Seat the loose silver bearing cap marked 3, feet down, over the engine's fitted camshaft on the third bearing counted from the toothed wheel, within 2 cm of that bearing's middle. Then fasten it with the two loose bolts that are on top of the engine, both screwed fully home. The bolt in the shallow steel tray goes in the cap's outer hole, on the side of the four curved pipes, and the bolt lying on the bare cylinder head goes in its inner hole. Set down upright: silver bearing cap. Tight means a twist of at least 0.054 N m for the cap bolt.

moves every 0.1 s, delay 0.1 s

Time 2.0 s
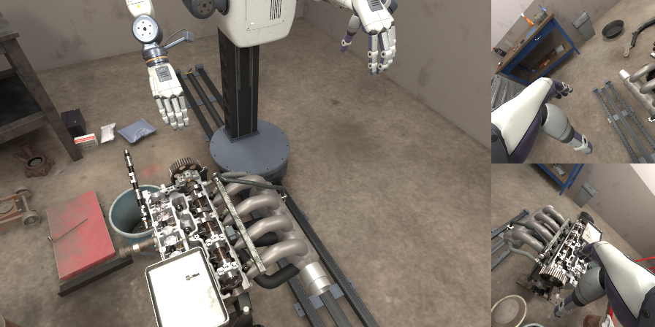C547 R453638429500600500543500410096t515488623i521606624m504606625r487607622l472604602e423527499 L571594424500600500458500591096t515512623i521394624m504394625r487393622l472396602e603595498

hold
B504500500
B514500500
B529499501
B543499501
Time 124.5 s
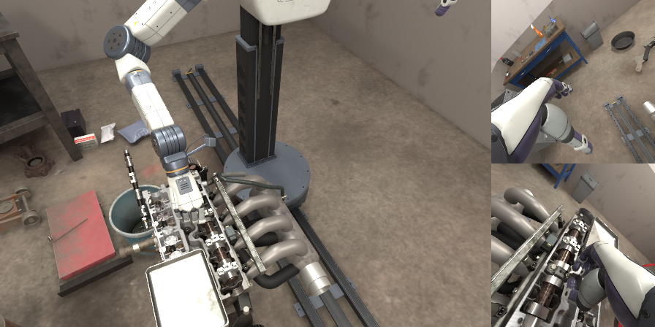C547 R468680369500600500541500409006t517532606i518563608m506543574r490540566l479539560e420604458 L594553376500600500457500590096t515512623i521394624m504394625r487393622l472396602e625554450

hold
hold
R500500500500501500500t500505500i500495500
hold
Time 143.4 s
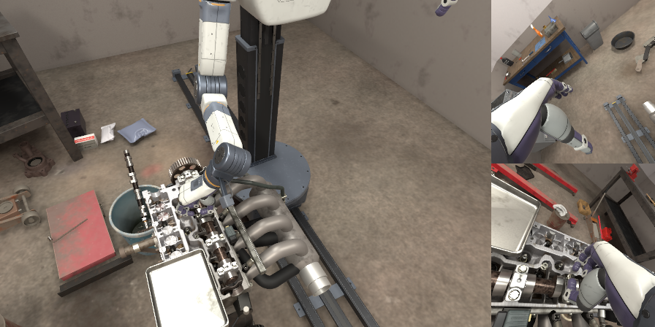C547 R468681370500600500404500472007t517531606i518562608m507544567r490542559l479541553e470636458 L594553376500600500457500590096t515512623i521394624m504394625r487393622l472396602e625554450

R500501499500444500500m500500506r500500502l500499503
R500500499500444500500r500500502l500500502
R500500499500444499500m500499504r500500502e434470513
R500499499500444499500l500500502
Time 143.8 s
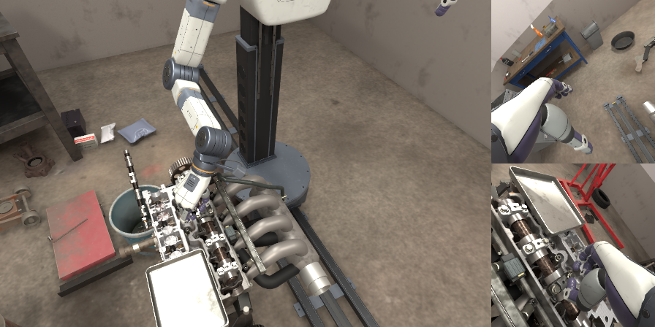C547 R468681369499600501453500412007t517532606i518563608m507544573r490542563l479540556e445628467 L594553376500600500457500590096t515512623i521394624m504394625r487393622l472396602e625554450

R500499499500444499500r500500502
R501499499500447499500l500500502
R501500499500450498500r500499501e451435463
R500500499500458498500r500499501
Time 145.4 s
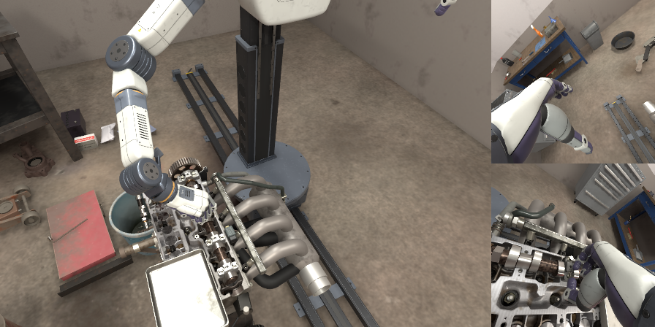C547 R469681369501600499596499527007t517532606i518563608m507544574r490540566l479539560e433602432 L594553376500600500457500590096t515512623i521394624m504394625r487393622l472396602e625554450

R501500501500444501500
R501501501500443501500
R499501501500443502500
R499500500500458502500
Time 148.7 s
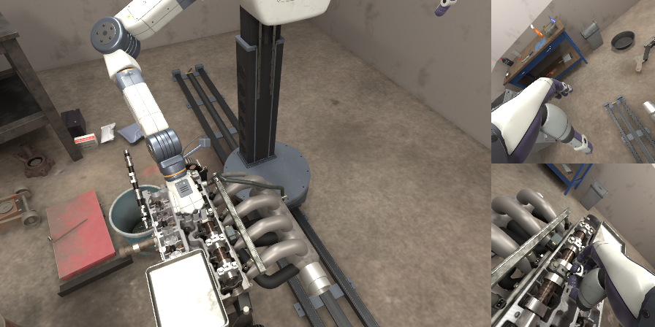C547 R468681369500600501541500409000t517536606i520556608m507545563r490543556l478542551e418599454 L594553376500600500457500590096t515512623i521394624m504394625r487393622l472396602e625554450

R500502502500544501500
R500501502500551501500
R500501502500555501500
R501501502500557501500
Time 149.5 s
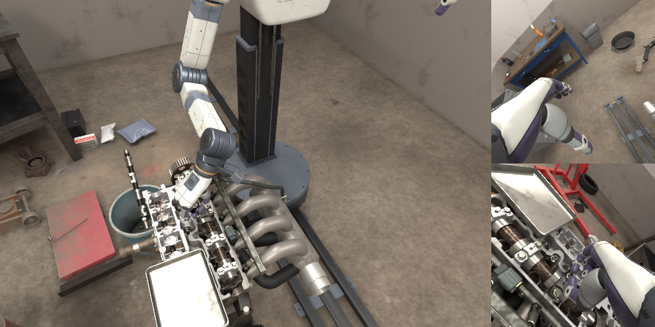C547 R467681370501600499412500452000t517535606i520555608m507545563r490543556l478542551e464635462 L594553376500600500457500590096t515512623i521394624m504394625r487393622l472396602e625554450

R502501500501556501500
R503501500501556500500
R503501499501554500500e541487456
R503501499501536500500
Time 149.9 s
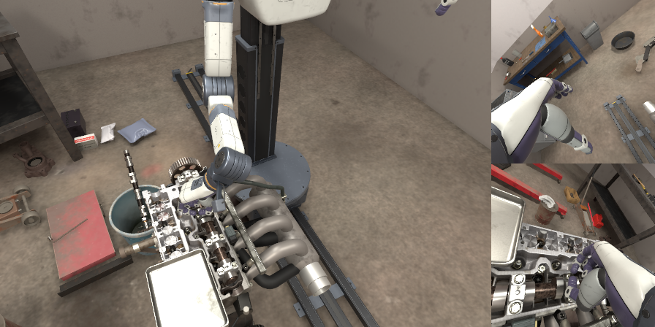C547 R468681370500600499404501529000t517535606i520555608m507545563r490543556l478542551e485634446 L594553376500600500457500590096t515512623i521394624m504394625r487393622l472396602e625554450

R502501499501515500500
hold
R501501499501500500500t503507497
hold
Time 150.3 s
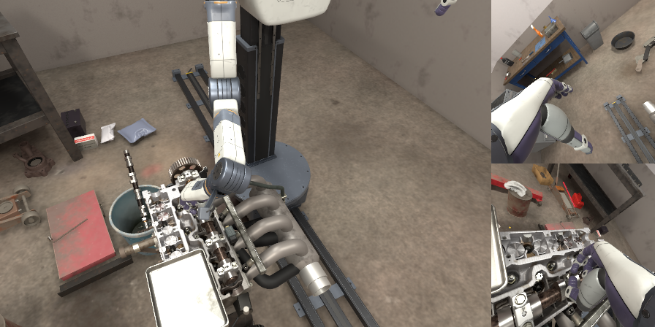C547 R468681370500600499409500541000t517535606i520555608m507545563r490543556l478542551e487632443 L594553376500600500457500590096t515512623i521394624m504394625r487393622l472396602e625554450

Rt502506497i500494496
Rt501502499i500498499
Rt500499500i500501500
R501500499t500496501i501503500
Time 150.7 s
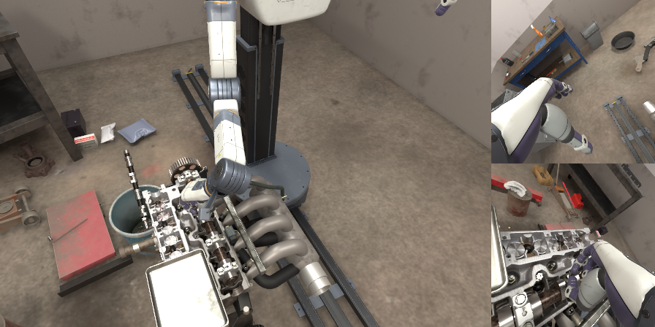C547 R468681370500600500409500541000t517535606i520556608m507545563r490543556l478542551e487632443 L594553376500600500457500590096t515512623i521394624m504394625r487393622l472396602e625554450

R501500499500497500500t499494501i500505500
R500499499500479500500t500497500
R498499500500458500500i499504500m500499504r500498504l500500502
R498500501500447500500i499503500m500499507r500499504l501498505
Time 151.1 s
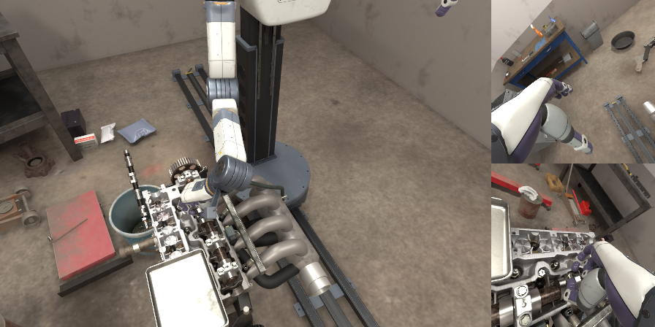C547 R468681370500600500401500513006t517531606i520561608m507544564r490542557l478542552e482635449 L594553376500600500457500590096t515512623i521394624m504394625r487393622l472396602e625554450

R498500501500445500500i498502500m500499507r500497504l500499503e449505539
R499500500500444500500m499500506r500499505l501498505
R499500499500444499500m499500504r500499505
R499500498500445499500r500501503e436481523
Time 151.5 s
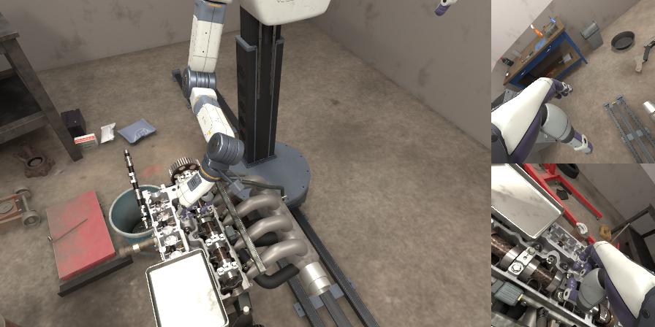C547 R468681370500600500422500438007t517531606i518563608m506543572r490540564l479539558e460635464 L594553376500600500457500590096t515512623i521394624m504394625r487393622l472396602e625554450

R499499498500444499500m500500502r500500502l500500502
R500500499500444499500
R500500499499444499500r500500501e433452492
R500499499499448499500r500500501
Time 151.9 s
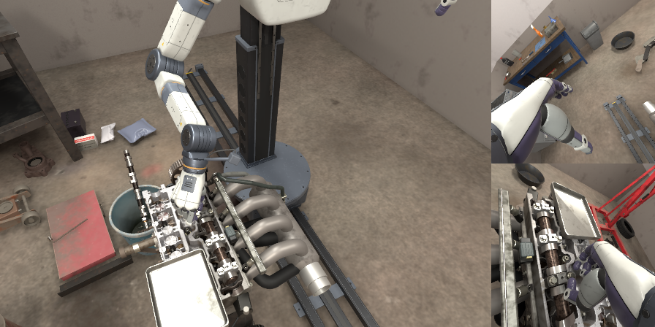C547 R468681369499600500490500400007t517531606i518563608m506543574r490540565l478539559e433620467 L594553376500600500457500590096t515512623i521394624m504394625r487393622l472396602e625554450

R500499499500451499500
R500499498500457498500
R499499498500466498500
R498499498500473499500
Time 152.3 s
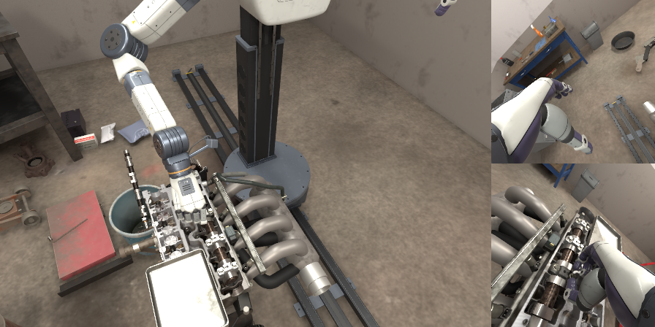C547 R469681369500600500550500413007t517531606i518563608m506543574r490540566l478539560e417597452 L594553376500600500457500590096t515512623i521394624m504394625r487393622l472396602e625554450

R497499498500475500500e497476476
R497499498500474500500
R500499498500471500500
R502499499500468499500e513520497
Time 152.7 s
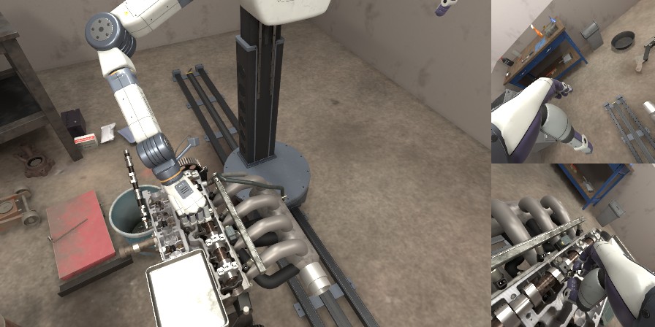C547 R468681369499600500578501438007t517531606i518563608m506543574r490540566l478539560e417592445 L594553376500600500457500590096t515512623i521394624m504394625r487393622l472396602e625554450

R502499499500467499500
R501500500500460499500
R501500499500451500500
R502500500500445500500
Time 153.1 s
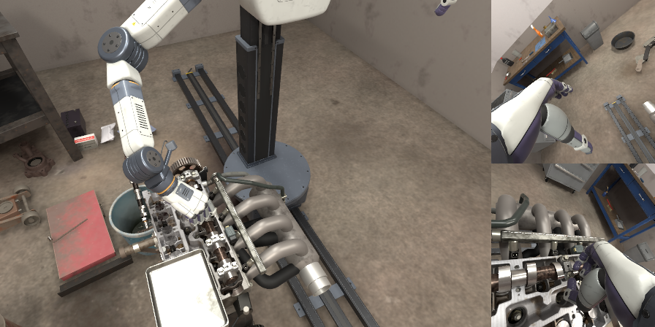C547 R468681369500600500600500491007t517531606i518563608m506543574r490540566l478539560e426601439 L594553376500600500457500590096t515512623i521394624m504394625r487393622l472396602e625554450

R502500500500444501500
R501500501500444501500
R501500501501444501500
R500501501501444501500
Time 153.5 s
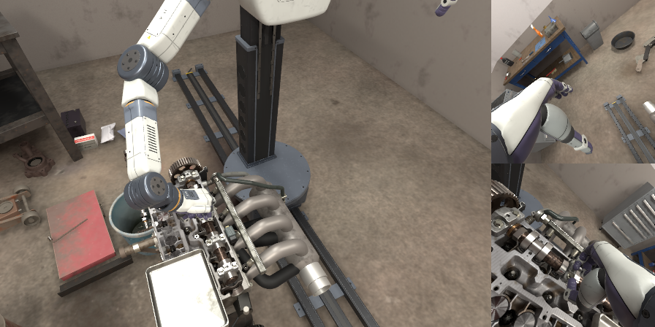C547 R469681369501600499576500565007t517531606i518563608m506543574r490540566l478539560e442603423 L594553376500600500457500590096t515512623i521394624m504394625r487393622l472396602e625554450

R500501501500445501500
R499501500500461502500
R499500500500483502500
hold
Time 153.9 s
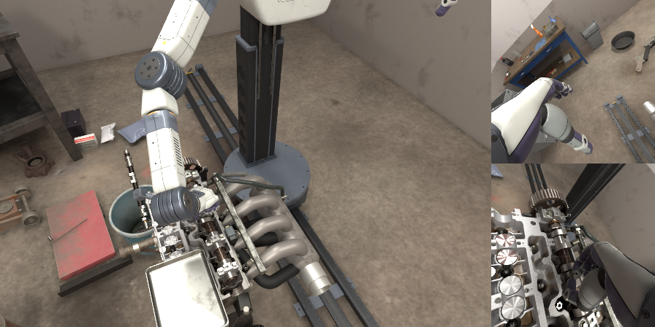C547 R470681369501600500532500595007t517531606i518563608m506543574r490540566l478539560e452602416 L594553376500600500457500590096t515512623i521394624m504394625r487393622l472396602e625554450

hold
R499501500
hold
Rt500505500i500495500
hold
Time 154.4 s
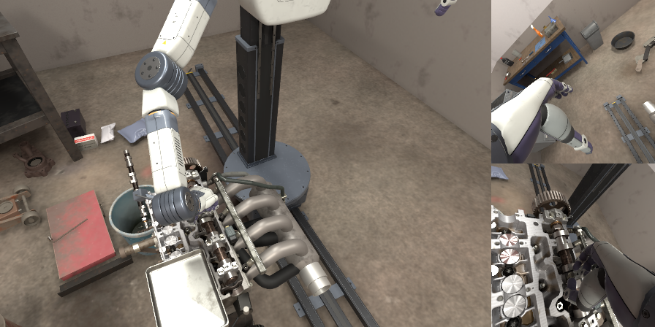C547 R469681369500600500531500595007t517531606i518563608m506543574r490540566l478539560e452602416 L594553376500600500457500590096t515512623i521394624m504394625r487393622l472396602e625554450

Ri500495500
Ri501495500
Rt501496500i501495500
Rt500498500i500499499
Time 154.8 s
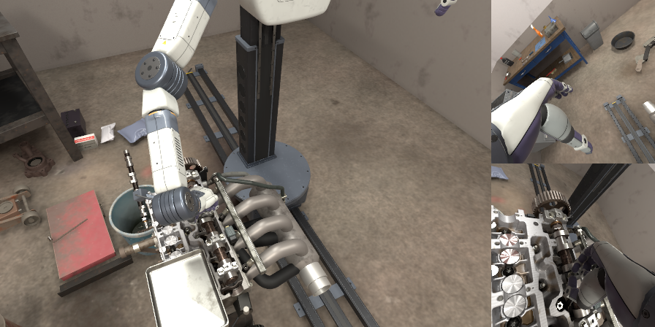C547 R469681369500600500532500595000t517535606i519557609m506543574r490540566l478539560e452602416 L594553376500600500457500590096t515512623i521394624m504394625r487393622l472396602e625554450

R500501499500509500500t501501498i501497497m500500498r500500498l501500499
R500501498500529500500m500500497r500500497l501500497
R499501499500547500500t500503499i500496498m500500497r500500497e472501518
R498501499500555500500m500500497r500500497
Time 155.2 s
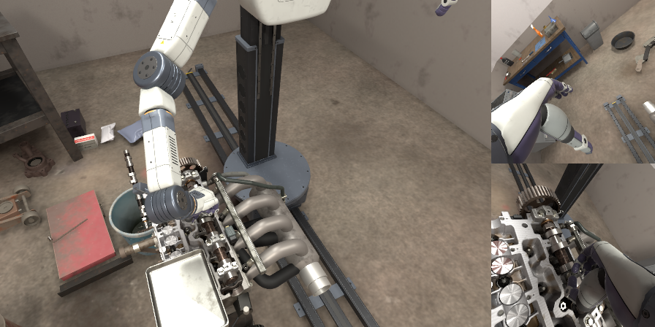C547 R470682369500600500563500578000t518535605i519556607m506543572r490540563l479539557e446602420 L594553376500600500457500590096t515512623i521394624m504394625r487393622l472396602e625554450

R497500499500557500500t500503499i500496499m500500497l500501498
R497500499500557499500t501504499i501496499m500500497r500501498
R497501499499557499500t501505498i501495498m500500497r500501498l500500498
R497501499499556500500i501494497r500501498l500500498e460489539
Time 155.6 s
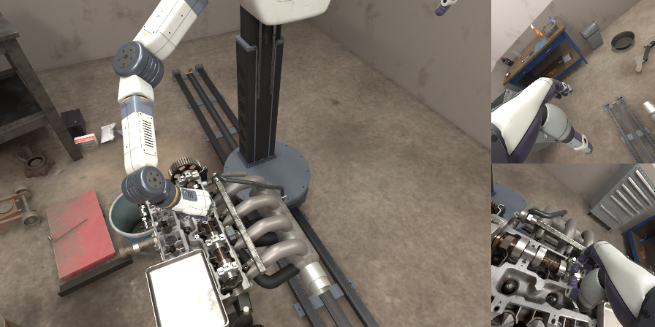C547 R469681368499600500600501498000t517536605i519556607m506543567r490541561l479540555e430602435 L594553376500600500457500590096t515512623i521394624m504394625r487393622l472396602e625554450

R497501500500553500500t501506498i501493497m500501498r500501497l500501498
R498501500500544499500m500501498l500501498
R498501501499536500500t501507497m500501497r500501498l500501498
R498501501499533500500i501492496r500501498l500501498
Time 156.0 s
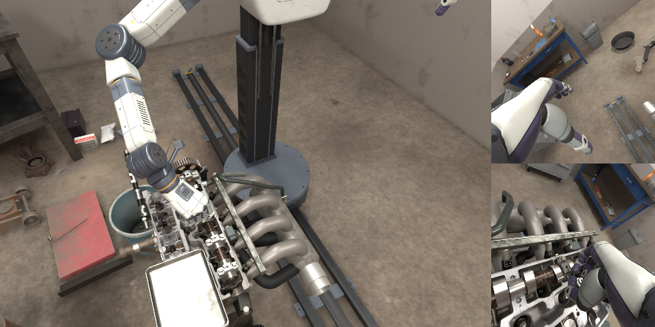C547 R468681368499600500584501446000t517536606i519556608m506544565r490542558l478541553e419596445 L594553376500600500457500590096t515512623i521394624m504394625r487393622l472396602e625554450

R498501501500530500500
R499501501500527499500e494495506
R500502502500525499500
R500501502500525500500
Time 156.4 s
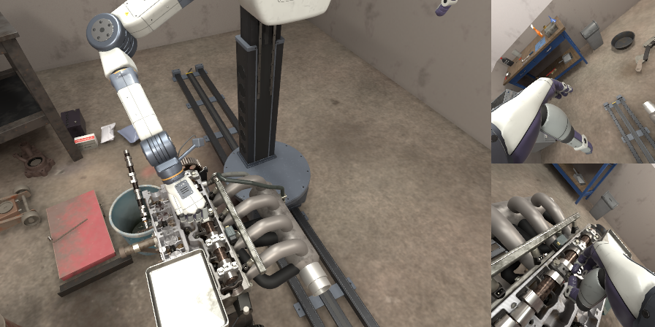C547 R468681369500600500556500417000t517536606i519556608m506545564r490542557l478542551e416593449 L594553376500600500457500590096t515512623i521394624m504394625r487393622l472396602e625554450

R501502502500530500500
R501502502500538500500
R500502502500545501500
R500502502500551501500
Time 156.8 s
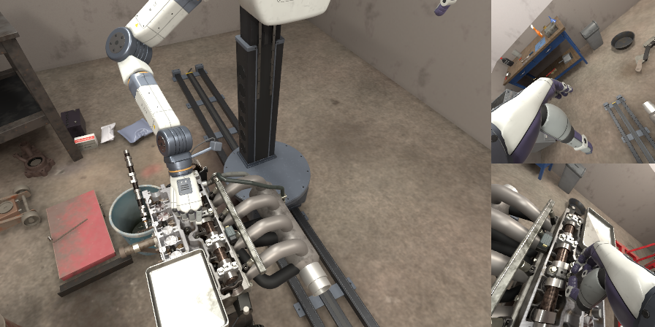C547 R468681369501600500508500400000t517536606i519556608m506544564r490542557l478542551e425612463 L594553376500600500457500590096t515512623i521394624m504394625r487393622l472396602e625554450

R500502502500554501500
R501502502500556501500
R501502501501557500500e568535492
R502502501501556500500
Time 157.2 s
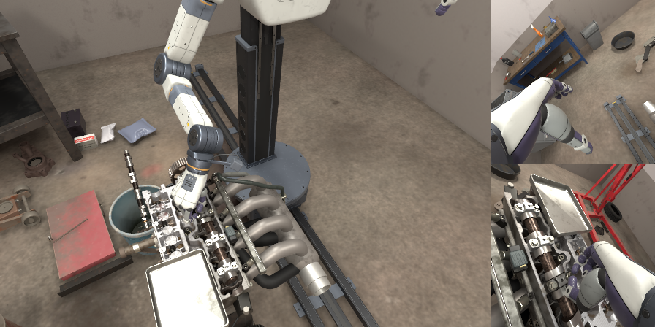C547 R467681370501600499435500424000t517535606i519555608m506544564r490542557l478542551e451632467 L594553376500600500457500590096t515512623i521394624m504394625r487393622l472396602e625554450

R502501501501556501500
R503501500501556501500e560508467
R503501500501556500500
R503501499501556500500
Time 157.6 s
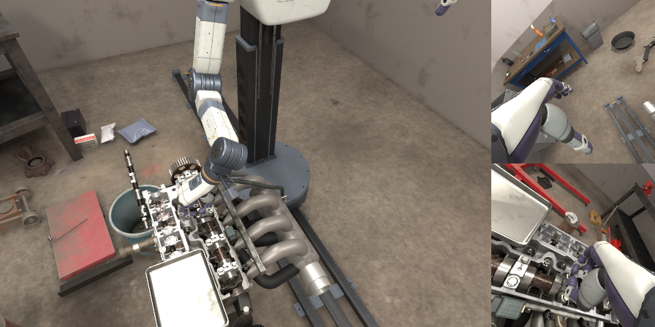C547 R468681370500600499400500494000t517535606i519555608m506544564r490542557l478542551e475636454 L594553376500600500457500590096t515512623i521394624m504394625r487393622l472396602e625554450

R503501499501551500500
R503501499501531500500
R502501499501512500500
hold
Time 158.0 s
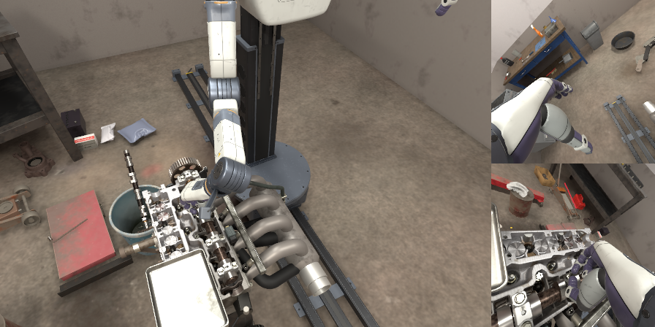C547 R468681370500600499409500541000t517535606i519555608m506544564r490542557l478542551e487632443 L594553376500600500457500590096t515512623i521394624m504394625r487393622l472396602e625554450

hold
R501501498t502505497i501495497m500500499r500501499
Rt500502499i500499499m500500499r500500499
Rt500499500i500501500m500500501r500499500
R501500498501495500500t500496502i500503500m500500501r500500501
